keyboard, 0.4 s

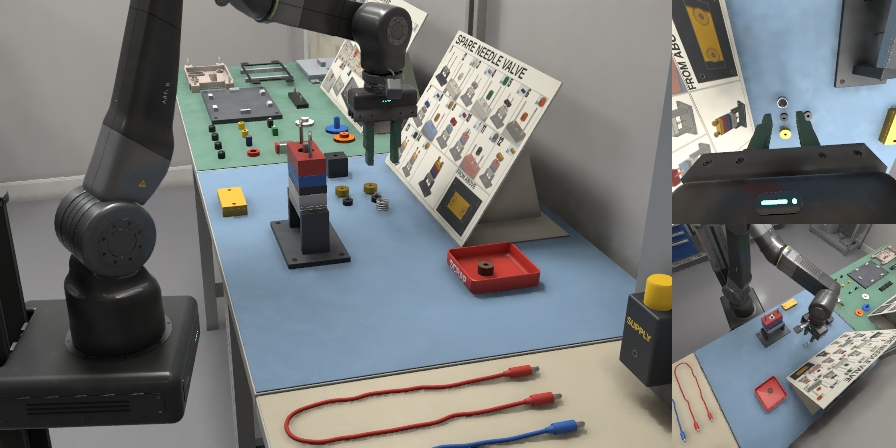R 74 495 1383, 0 100 0, -97 0 -24, 34. Base. Camera 598, -1 41 91, 100 1 0

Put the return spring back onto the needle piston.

> d4 f62 w3
